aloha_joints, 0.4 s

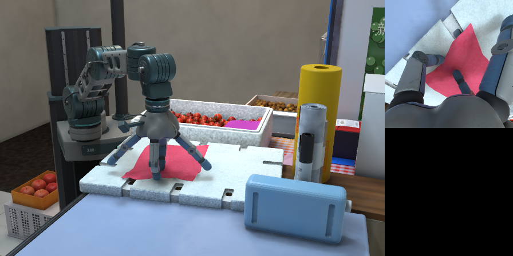R joints 12 -25 45 47 1 89 -139, 708 72 47, 0 0 -100, -87 49 0, 35, tips 0 -27 157, 124 0 138, 0 26 157, -124 0 138. Torso joints 481. Camera 1671 -240 501, -87 37 -32, 39 92 1
[0.211, -0.430, 0.780, 0.814, 0.016, 1.547, -2.424, 0.22, 0.000, -0.027, 0.157, 0.124, 0.000, 0.138, 0.000, 0.026, 0.157, -0.124, 0.000, 0.138, 0.481]

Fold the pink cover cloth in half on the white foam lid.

[0.257, -0.484, 0.814, 0.760, -0.004, 1.569, -2.397, 0.22, 0.000, -0.026, 0.157, 0.124, 0.000, 0.138, 0.000, 0.028, 0.158, -0.124, 0.000, 0.138, 0.480]
